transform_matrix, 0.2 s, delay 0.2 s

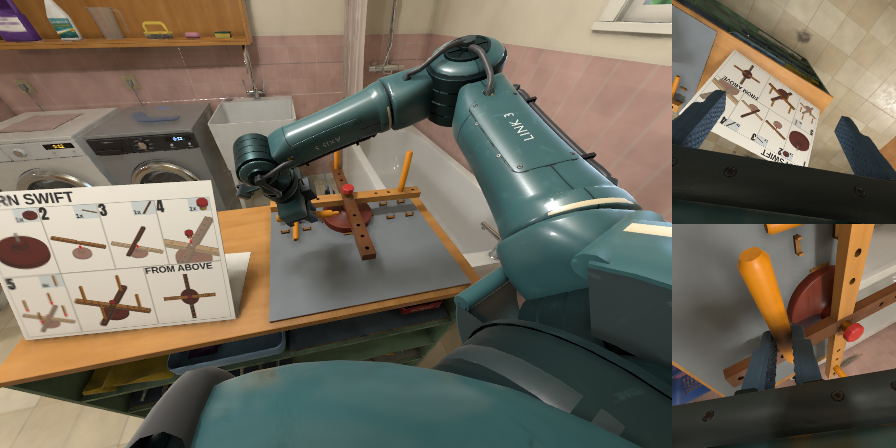R 477 -185 154, 22 -46 -86, 89 -26 37, 16. L 354 221 491, 0 0 -100, 0 100 0, 110. Base. Head -29 43. Camera 101 -40 496, 63 -36 -69, -49 -87 0
right matrix: 0.395 0.893 0.216 0.477 0.846 -0.261 -0.465 -0.185 -0.358 0.366 -0.859 0.154; gripper: 0.016
left matrix: -1.000 -0.002 0.001 0.354 -0.002 1.000 0.000 0.221 -0.001 0.000 -1.000 0.491; gripper: 0.110
base: 0.000 0.000 0.000
head: -0.511 0.757

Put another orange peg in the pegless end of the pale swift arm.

right matrix: 0.740 0.592 0.319 0.498 0.668 -0.591 -0.452 -0.184 -0.079 0.548 -0.833 0.161; gripper: 0.007
left matrix: -1.000 -0.002 0.001 0.354 -0.002 1.000 0.000 0.220 -0.001 0.000 -1.000 0.491
